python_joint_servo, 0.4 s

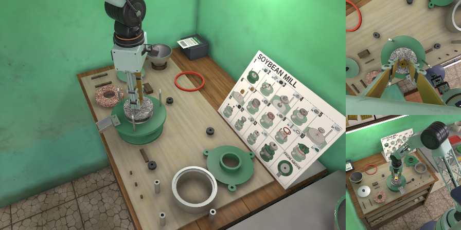R joints -21 36 115 0 29 56, 668 250 167, 0 0 -100, -56 -83 0, 38. Torso joints 230. Base. Camera 463 -462 835, 31 62 -72, 90 -44 0
arm.servo_j([-0.374, 0.632, 2.007, -0.003, 0.505, 0.977])
arm.gripper.move(0.038)
torso.move(0.230)
base.move(0.000, 0.000, 0.000)

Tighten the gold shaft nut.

arm.servo_j([-0.375, 0.632, 2.005, -0.002, 0.505, 0.298])
